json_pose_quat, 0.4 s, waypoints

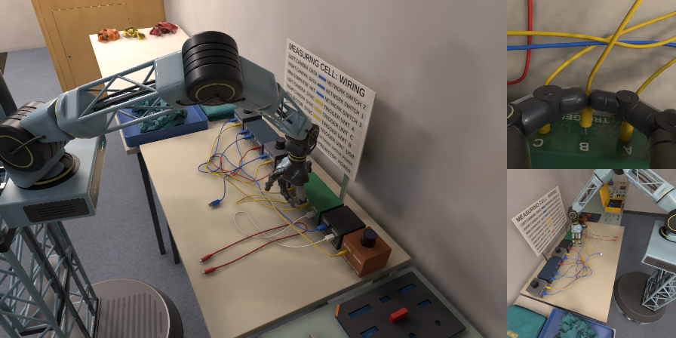R 758 31 40, -9 -2 -100, -27 96 0, 0, tips 0 -16 160, 30 94 176, 0 7 161, -30 95 176. Base. Camera 413 -843 909, 19 76 -62, 97 -23 1
{"arm": {"position": [0.758, 0.031, 0.040], "rotation": [0.048, 0.135, -0.990, 0.005], "gripper": 0.000, "thumb": [0.000, -0.016, 0.160], "index": [0.030, 0.094, 0.176], "middle": [0.000, 0.007, 0.161], "ring": [-0.030, 0.095, 0.176]}, "base": [0.000, 0.000, 0.000]}

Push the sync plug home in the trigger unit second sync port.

{"arm": {"position": [0.774, 0.036, 0.043], "rotation": [0.042, 0.161, -0.986, 0.005], "thumb": [0.000, -0.006, 0.153], "index": [0.030, 0.095, 0.177], "middle": [0.000, -0.005, 0.153]}}
